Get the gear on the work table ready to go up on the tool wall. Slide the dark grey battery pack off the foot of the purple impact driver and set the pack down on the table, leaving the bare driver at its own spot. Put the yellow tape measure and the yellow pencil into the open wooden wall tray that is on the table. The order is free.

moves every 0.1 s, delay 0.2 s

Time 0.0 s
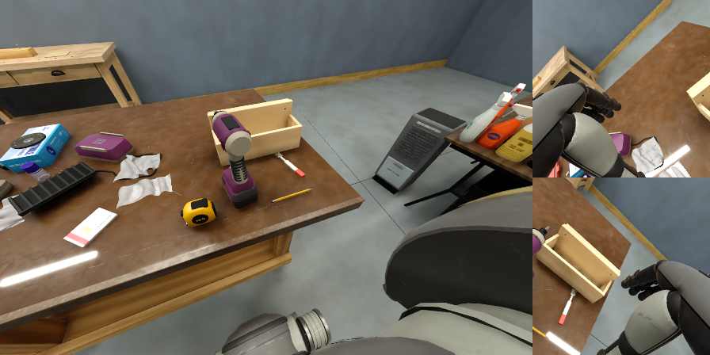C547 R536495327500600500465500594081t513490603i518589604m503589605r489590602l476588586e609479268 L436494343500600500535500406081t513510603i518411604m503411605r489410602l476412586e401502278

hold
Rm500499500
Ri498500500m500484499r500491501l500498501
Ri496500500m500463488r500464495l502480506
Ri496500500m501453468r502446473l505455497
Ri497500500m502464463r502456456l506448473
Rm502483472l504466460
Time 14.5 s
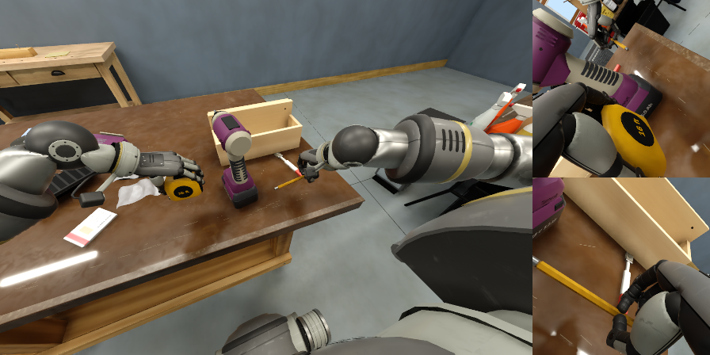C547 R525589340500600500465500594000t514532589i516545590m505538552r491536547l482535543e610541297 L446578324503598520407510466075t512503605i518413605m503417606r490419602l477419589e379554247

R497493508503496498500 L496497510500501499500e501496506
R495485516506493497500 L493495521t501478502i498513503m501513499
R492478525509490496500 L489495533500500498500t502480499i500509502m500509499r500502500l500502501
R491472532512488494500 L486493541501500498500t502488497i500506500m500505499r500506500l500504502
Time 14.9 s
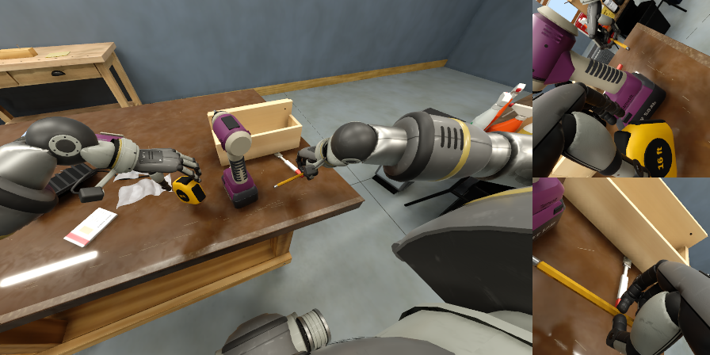C547 R524588342501600502463499593000t514532590i516546591m505538552r491536547l482535543e610541298 L445578326504598520407511466059t512494607i518421607m503422606r490419602l477419589e379554248

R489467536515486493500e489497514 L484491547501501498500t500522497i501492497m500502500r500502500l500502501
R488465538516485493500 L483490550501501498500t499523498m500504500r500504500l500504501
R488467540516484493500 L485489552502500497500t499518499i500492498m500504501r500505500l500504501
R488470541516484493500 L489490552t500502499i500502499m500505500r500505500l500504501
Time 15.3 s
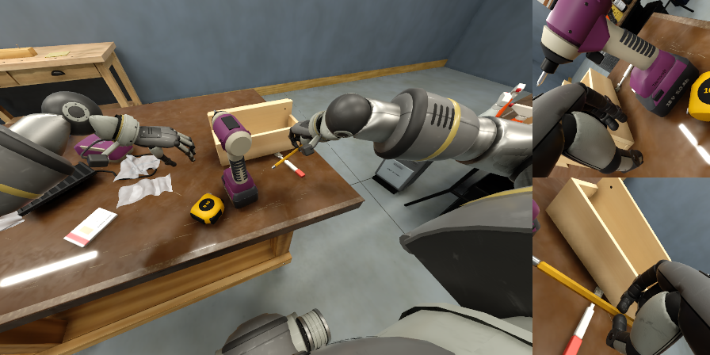C547 R520574358508597523444485581000t514532590i516546591m505538552r491536547l482535543e606541303 L439574345507598521407514467044t513486606i517426607m504432605r490423602l477422591e385553259

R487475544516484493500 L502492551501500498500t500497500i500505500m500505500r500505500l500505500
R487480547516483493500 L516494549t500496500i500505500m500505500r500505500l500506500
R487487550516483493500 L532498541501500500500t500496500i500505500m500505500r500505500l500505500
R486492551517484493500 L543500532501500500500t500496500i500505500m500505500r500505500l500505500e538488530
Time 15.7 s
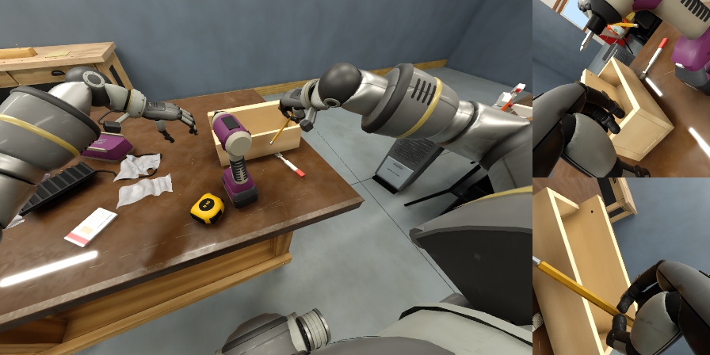C547 R515562374510589544426477564000t514532590i516546591m505538552r491536547l482535543e600541310 L437571365511597522407518468052t513495605i517424605m504437605r490428602l477427592e397548276

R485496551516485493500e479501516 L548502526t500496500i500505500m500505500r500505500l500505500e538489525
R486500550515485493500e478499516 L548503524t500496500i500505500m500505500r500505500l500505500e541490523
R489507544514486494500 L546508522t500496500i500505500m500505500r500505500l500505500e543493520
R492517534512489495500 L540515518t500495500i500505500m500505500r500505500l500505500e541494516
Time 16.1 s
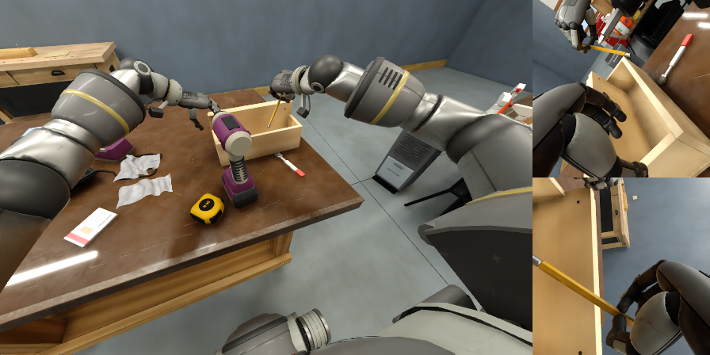C547 R508558400505573568410474535000t514532590i516546591m505538552r491536547l482535543e591542317 L456570381512597522407519469040t513490605i517430605m504444605r490435602l477435592e415543290

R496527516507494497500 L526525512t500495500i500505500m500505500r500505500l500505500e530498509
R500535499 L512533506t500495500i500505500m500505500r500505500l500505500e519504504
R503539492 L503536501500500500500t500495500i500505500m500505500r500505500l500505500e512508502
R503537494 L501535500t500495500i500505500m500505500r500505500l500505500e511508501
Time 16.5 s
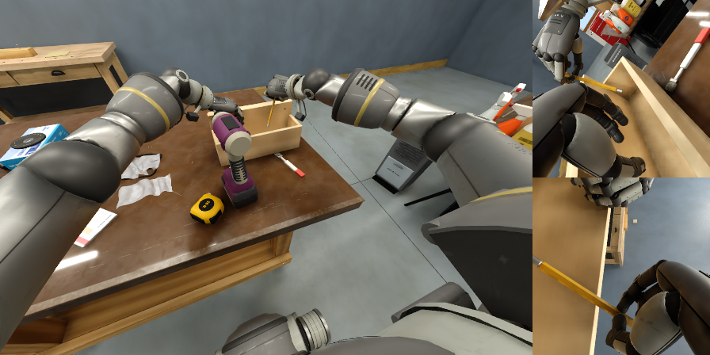C547 R505566412500563578405476519000t515532590i516546591m505538552r491536547l482535543e584544321 L471579388512597523407519468029t513485605i517436605m504450605r490441602l477441592e432540296

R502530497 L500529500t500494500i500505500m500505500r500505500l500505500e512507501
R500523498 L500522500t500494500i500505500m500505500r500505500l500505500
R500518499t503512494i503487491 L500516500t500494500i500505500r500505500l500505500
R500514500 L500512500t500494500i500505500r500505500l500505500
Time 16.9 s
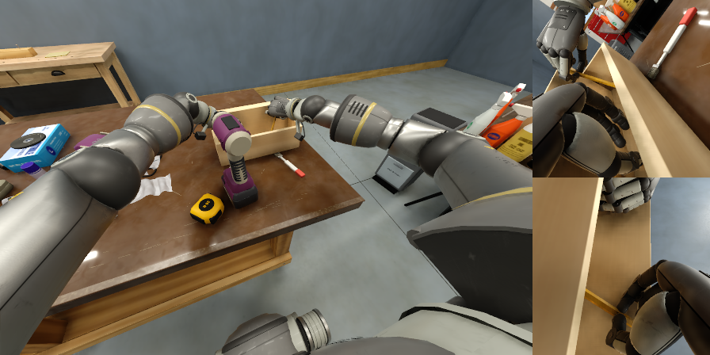C547 R506580409500563578405476519000t515532590i516546591m505538552r491536547l482535543e585551318 L471592388512597523407519468017t513479605i517442605m504456606r490447602l477447592e438543297

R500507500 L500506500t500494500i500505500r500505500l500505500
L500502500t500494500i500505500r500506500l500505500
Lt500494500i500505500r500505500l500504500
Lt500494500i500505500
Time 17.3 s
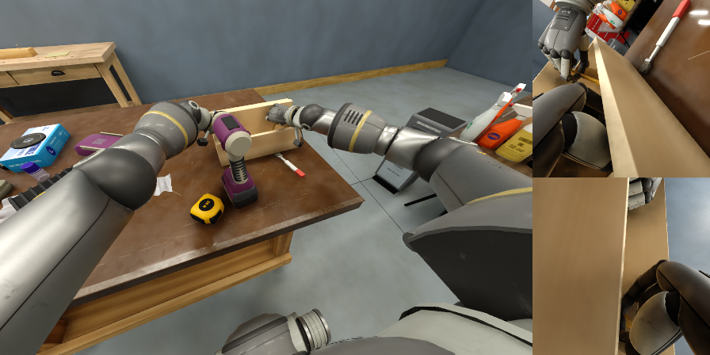C547 R506585409500563578405476519000t515532590i516546591m505538552r491536547l482535543e584554317 L471597388512597523407519468007t513472605i517447605m504458605r490453602l477452592e443544297

Rt501509496i502490494 L500498500t500501500i500502500m500493500r500495500l500495500
Rt501503499i501496498 L500489500t500506500i500497500m500490500r500493500l501494500
R500498499t500499500i500501500 L499478500t500510500i500492500m500488500r500489500l500488500
R500490494 L499466500t500511500i500489500m500488500r500489500
